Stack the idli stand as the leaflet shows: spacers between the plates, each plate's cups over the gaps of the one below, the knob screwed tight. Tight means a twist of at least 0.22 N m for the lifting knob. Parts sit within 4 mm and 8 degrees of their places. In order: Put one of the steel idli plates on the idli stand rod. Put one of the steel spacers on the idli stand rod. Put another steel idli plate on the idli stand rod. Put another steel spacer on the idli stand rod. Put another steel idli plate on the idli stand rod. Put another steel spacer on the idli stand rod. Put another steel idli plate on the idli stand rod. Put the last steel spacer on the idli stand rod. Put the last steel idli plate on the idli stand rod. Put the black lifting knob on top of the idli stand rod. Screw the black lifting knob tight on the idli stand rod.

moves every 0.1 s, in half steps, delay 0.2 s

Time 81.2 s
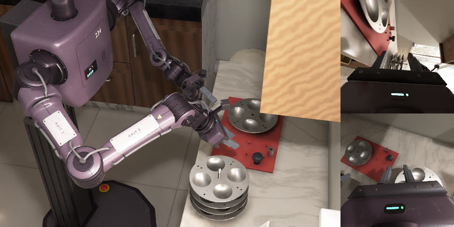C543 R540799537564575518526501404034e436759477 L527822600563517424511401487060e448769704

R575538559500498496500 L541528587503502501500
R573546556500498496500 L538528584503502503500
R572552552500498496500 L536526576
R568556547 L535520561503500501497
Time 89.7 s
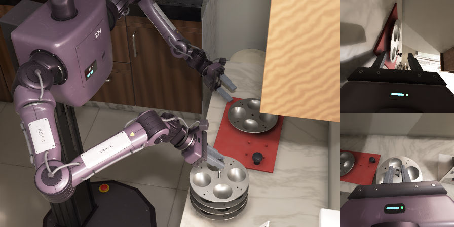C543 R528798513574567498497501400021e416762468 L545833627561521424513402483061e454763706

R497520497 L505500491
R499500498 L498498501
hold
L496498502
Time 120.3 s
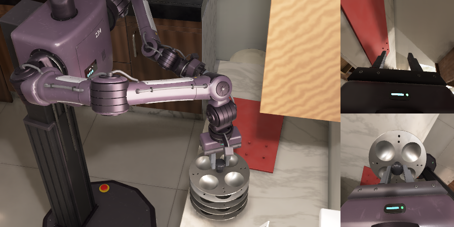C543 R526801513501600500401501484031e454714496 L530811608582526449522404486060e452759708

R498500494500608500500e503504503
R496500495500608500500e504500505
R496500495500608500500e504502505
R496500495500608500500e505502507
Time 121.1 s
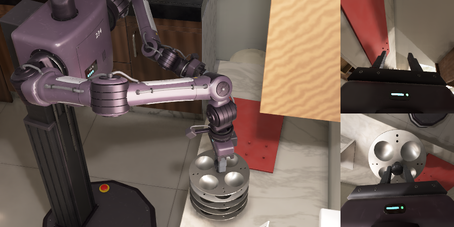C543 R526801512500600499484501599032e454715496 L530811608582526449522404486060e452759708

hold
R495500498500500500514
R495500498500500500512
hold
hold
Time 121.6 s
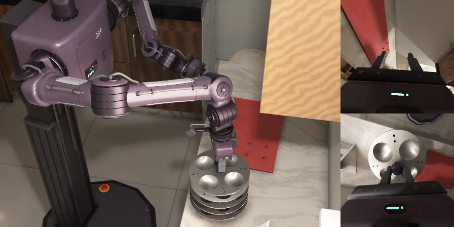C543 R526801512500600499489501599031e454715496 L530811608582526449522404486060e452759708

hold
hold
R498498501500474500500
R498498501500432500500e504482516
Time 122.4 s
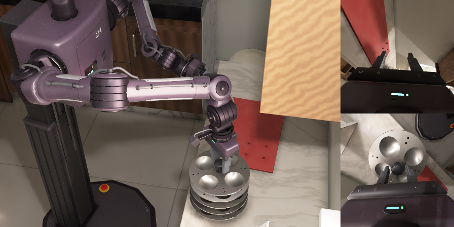C543 R526802512500600500438500578043e454712497 L530811608582526449522404486060e452758708

R497498497500394500500e503498507
R497498499499392498500
R497500499499392498500e502498506
R496498500500392500500e503506503
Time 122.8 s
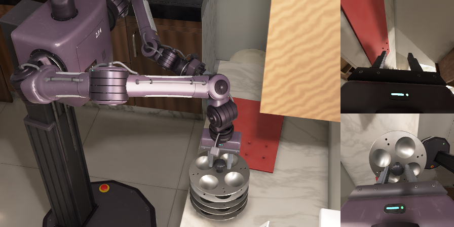C543 R526801512500600500402500518043e454709499 L530811608582526449522404486060e452759708

R496498500500394500500e503504503
R497498499500394500500e503506503
R497498499500392500500e503506501
R497500499500392500500e503504503
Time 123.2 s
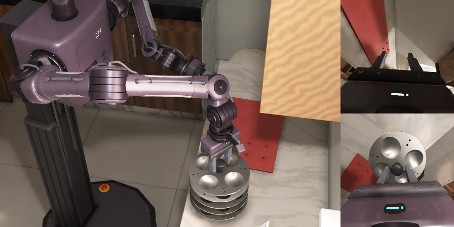C543 R526801513501600500426500433043e454708499 L530811608582526449522404486060e452758708

R497500499500392500500e503504503
R497500499500392500500e503506503
R497498499500392500500
R496498500500394500500e502498506
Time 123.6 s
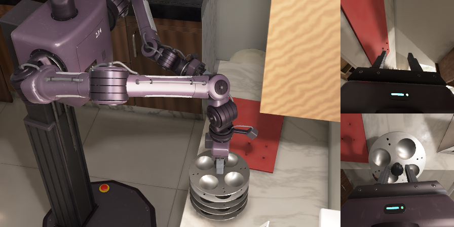C543 R526802513500600500500500400043e454709499 L530811608582526449522404486060e452759708

R496498502500394500500e500504500
R497500499500392500500e502508499
R497500499500392500500e503506503
R497498497500392500500e503504503
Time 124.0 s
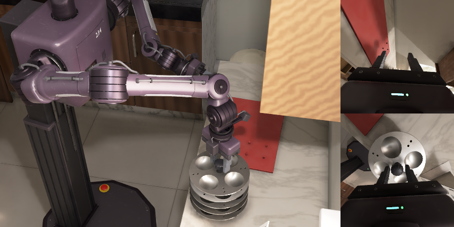C543 R526802513500600500573500432043e454708500 L530811608582526449522404486060e452759708

R495498498500392500500
R497498499500394500500
R496498500500400500500
R496498500500410500500
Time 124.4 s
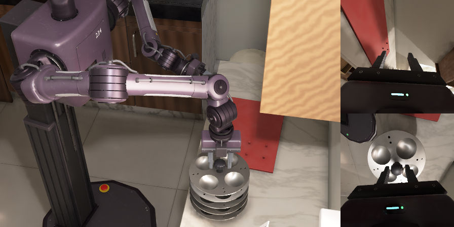C543 R525802513500600500600500507043e454708500 L530811608582526449522404486060e452759708

R498498501500420500500e498464538
R497498499500448500500
R495496498500480500500
hold
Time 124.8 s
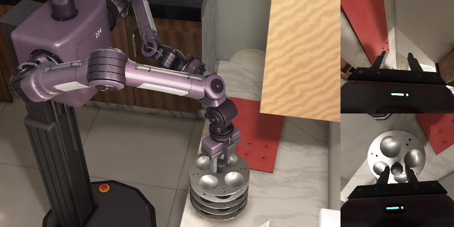C543 R526802512499600500575501566043e453701505 L530811608582526449522404486060e452759708

R497500497502502499460
R497500499500502500460
R497498499500500500460
hold
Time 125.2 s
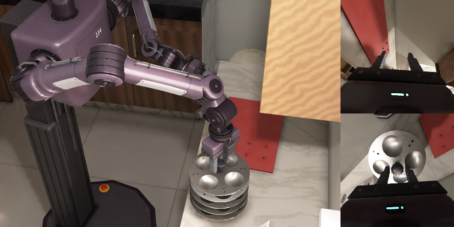C543 R525801512499600500573500569043e453699507 L530811608582526449522404486060e452759708

R497498499
R497500499500502500466
R497500499500504500500
R496500500499536498500
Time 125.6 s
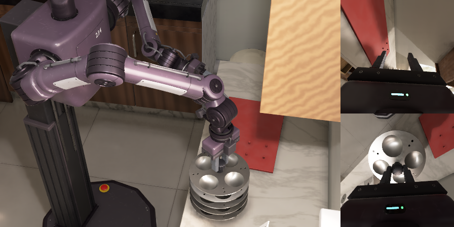C543 R525801512499600500572500569032e453699507 L530811608582526449522404486060e452759708

R496500500499580498500
R497500499502602499500
R497500499502606499500e508546468
R497500499500608500500
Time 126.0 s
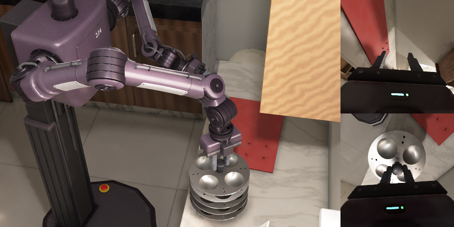C543 R525801512500600500594500535032e453701505 L530811608582526449522404486060e452759708

R497500499502608499500
R497500499501608497500
R497500499500608500500
R497500499502608499500
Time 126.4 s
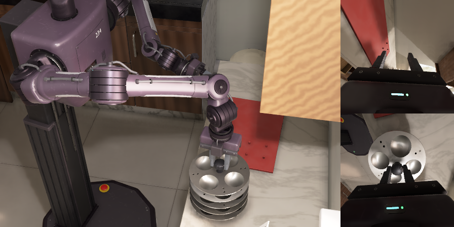C543 R525801513500600500589500455032e454709499 L530811608582526449522404486060e452759708

R497500499501608497500e503518492
R499500498500606500500e503510501
R499500498500606500500e503508503
R499500498499608498500e501502502
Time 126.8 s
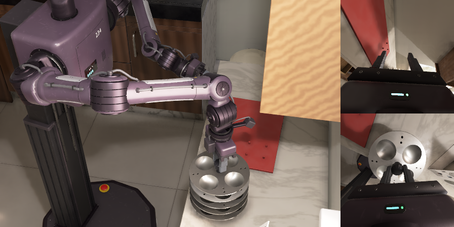C543 R526801513500600501528501404032e454713497 L530811608582526449522404486060e452759708

R499500498499608498500e504502505
R499500498500608500500e502502504
R499500498500608500500e502500506
R499500498500606500500e505502507
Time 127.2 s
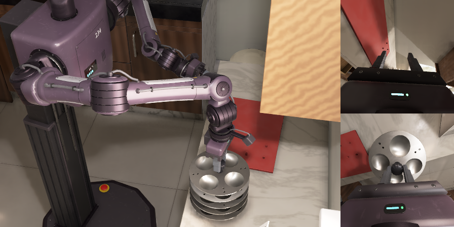C543 R526801513500600500457500410032e455714497 L530811608582526449522404486060e452759708

R499500498499606498500e503504503
R497500499500608500500e501502502
R497500497500608500500e504502505
R497500497500608500500e504502505
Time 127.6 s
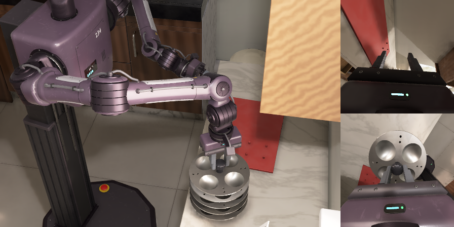C543 R526802513501600500405501469032e455714497 L530811608582526449522404486060e452759708

R497500497500608500500e504502505
R497500497500608500500e504502505
R497500497500608500500e504504505
R497500497500608500500e502502504
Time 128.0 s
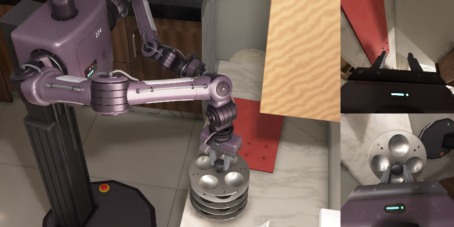C543 R526802512500600500418501558032e455714496 L530811608582526449522404486060e452759708

R497500497500604500500
R495500498500570500500e505508502
R495500498500528500500
hold
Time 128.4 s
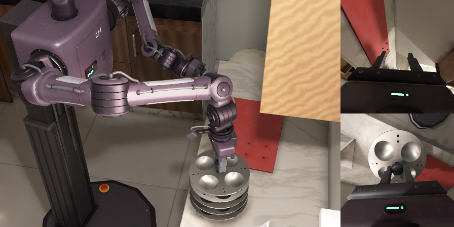C543 R526802512500600499476501597032e455715496 L530811608582526449522404486060e452759708

hold
R496500500500500500514
R496500500500500500511
hold
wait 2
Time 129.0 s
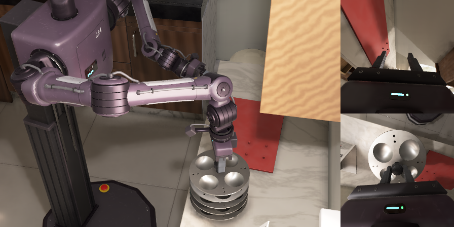C543 R526802512500600499489501599032e455715496 L530811608582526449522404486060e452759708

hold
R497498499500496500500
R497498499500462500500
R497498499500420500500
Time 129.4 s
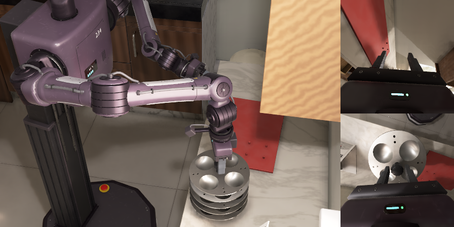C543 R526802512500600499488501599043e455715496 L530811608582526449522404486060e452759708

R497500499500398500500
R497498499500392500500e498476516
R496498500500392500500
R497498499500394500500e500488511
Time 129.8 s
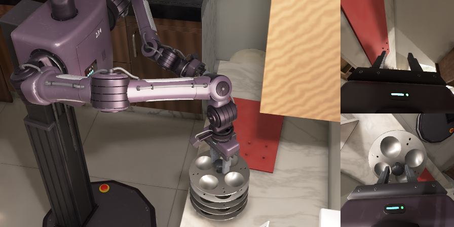C543 R526802512500600499433500575043e455712497 L530811608582526449522404486060e452758708

R497498499502394499500e503502503
R497500499500392500500
R497500499499392498500e503504503
R496498500500392500500e502508499
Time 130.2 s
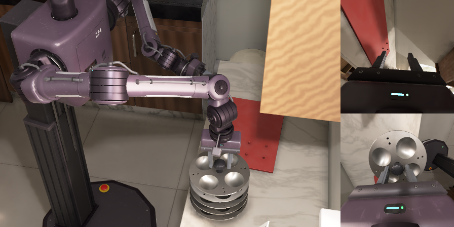C543 R526802512500600500400500502043e454709499 L530811608582526449522404486060e452758708

R495500498500394500500e505508502
R497500499500392500500e503506503
R497498499500392500500
R497498499500392500500e502500506
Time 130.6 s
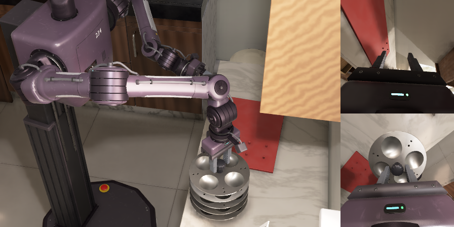C543 R526802513501600500423500436043e454709499 L530811608582526449522404486060e452759708

R496498500502392499500e501506497
R497498497502394499500e502504499
R497498499499394498500e503504503
R498500501499392498500e504504505
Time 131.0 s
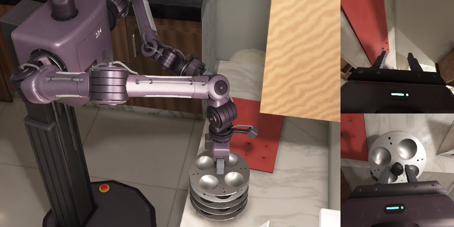C543 R526802513500600501506501400043e454709499 L530811608582526449522404486060e452758708

R496500500500392500500e505502507
R496498500500392500500e506506504
R497498499500392500500e505508502
R497498497500392500500
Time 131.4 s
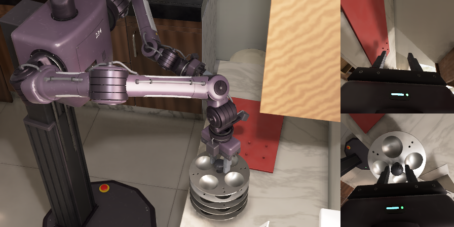C543 R526802513500600501577500436043e454709499 L530811608582526449522404486060e452758708

R497500499500392500500e504490514
R496500502500394500500
R496498500500404500500
R496498500500414500500e499476524
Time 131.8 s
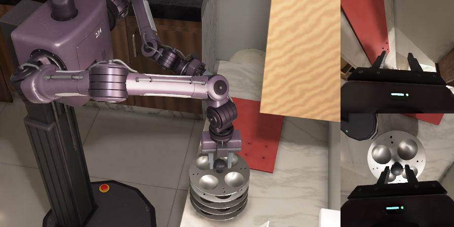C543 R526802513500600501599500513043e454707500 L530811608582526449522404486060e452759708

R497498499499426498500e500462541
R497498497500458500500
R495496498500488500500
hold
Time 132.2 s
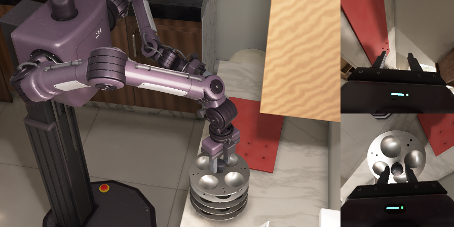C543 R525802512500600500574501568043e453701506 L530811608582526449522404486060e452759708

R497500499502500499460
R497500499500500500460
R497498499500502500460
hold
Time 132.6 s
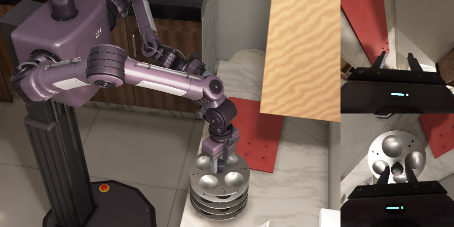C543 R525802512500600500572500569043e453700507 L530811608582526449522404486060e452759708

R496498500500500500467
hold
R496498500500510500500
R496498500500550500500
R496498500500590500500
